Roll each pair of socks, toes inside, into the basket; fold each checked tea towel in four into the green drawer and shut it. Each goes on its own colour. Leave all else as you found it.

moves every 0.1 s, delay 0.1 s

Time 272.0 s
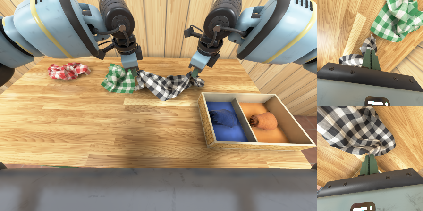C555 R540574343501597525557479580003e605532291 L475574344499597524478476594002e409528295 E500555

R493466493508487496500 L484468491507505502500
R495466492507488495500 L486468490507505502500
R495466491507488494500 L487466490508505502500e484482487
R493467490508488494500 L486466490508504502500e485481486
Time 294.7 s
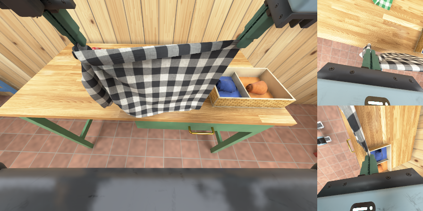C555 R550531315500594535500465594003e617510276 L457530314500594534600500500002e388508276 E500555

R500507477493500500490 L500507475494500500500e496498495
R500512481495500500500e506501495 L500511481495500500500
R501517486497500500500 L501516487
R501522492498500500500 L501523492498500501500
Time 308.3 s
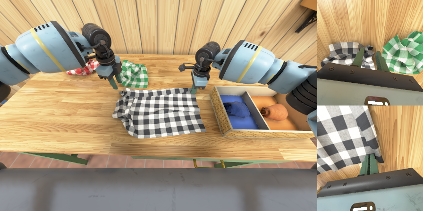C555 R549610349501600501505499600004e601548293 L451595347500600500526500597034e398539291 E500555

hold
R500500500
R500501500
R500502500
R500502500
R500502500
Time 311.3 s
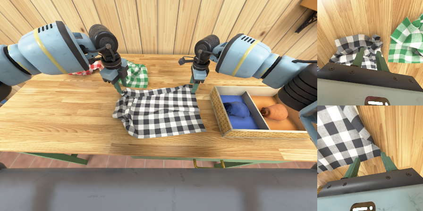C555 R549606356501600501509499600062e596546295 L460593339499600500540500591034e399539292 E500555

R492492502500515500500 L526499480500513500500
R490495502500517500500 L527500481500513500500
R488497502500518500494 L527500481500513500500
R486498502500519500500 L528501482499513500500
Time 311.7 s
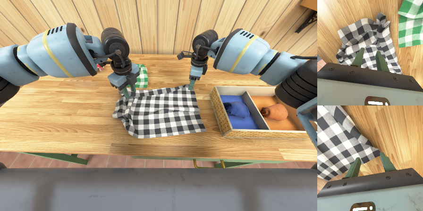C555 R545602356501600501530499595051e594545296 L471593330499600500558500582034e403538293 E500555

R486498502500519500500 L528501482499513500494
R487498502500518500500 L529502482500512499500
R487498503500518500493 L529503481500512499500
R487497503500518500500 L528504481500513500504e521499507
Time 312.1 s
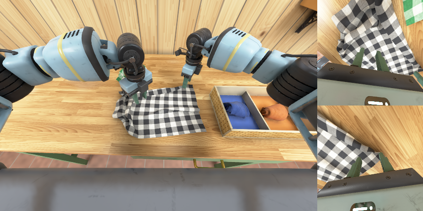C555 R539601357501600500556500583045e589545298 L484593322500600500572500569034e410539296 E500555

R488497502501518500500 L528504482500513500500
R488497502501519500500 L528503481500513500500
R488497502500518500494 L528502481500512500500
R487498502500518500500 L528503481500512500500
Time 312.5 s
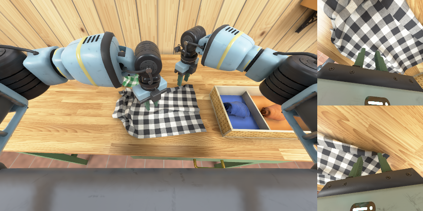C555 R534600358501600501577499564038e584544299 L496595314499600500584500554028e419539299 E500555

R487499502500518500500 L528503480499513500500
R487498503500519500500 L528503480499513500500
R487497502500518500490 L528502481500512499500
R487496501500518500500 L528503482500512499500
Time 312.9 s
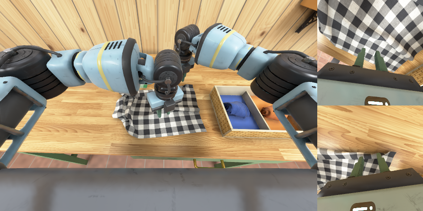C555 R528599359501600500591499540031e578544300 L508596305499600500593501537028e431540301 E500555

R488497501501519500500 L528503481500513500500
R488498502501518500500 L528503479500513500500
R489498502500517500500 L526503479500512500500
R492499501500511500500 L516502487500507500500
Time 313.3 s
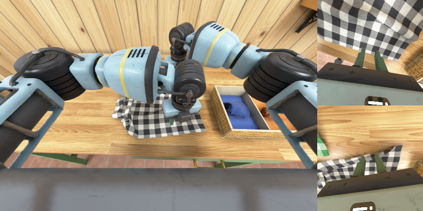C555 R523598360501600500599499514028e573543301 L520597297499600500598501518028e442541301 E500555

hold
L500500500
R500500500
hold
B500496500
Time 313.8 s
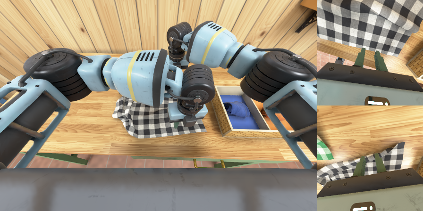C555 R521598360501600500600499507028e571543301 L523598294499600500599501514028e447541301 E500555

B500489500
B500481501
B501475501
B501471501
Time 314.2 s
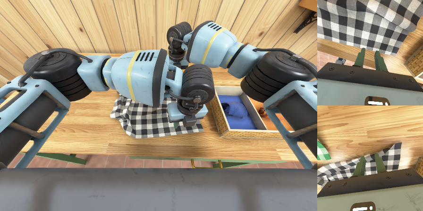C555 R521598360501600500600499508028e571543301 L523598294500600500599500514028e447541301 E500555

B501468501
B501468502
B501470502
B501474501
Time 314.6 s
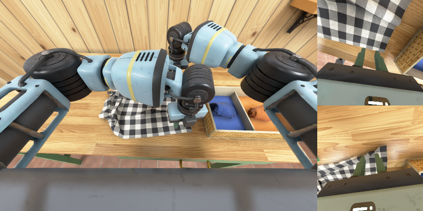C555 R521598360501600500600499508028e571543301 L523598294499600500599501514028e447541301 E500555

B501480500
B501487500
hold
hold
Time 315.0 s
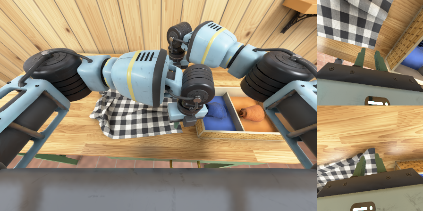C555 R521598360501600500600499508028e570543301 L523598294499600500599501514028e446541301 E500555

hold
hold
hold
R503511498 L502510500
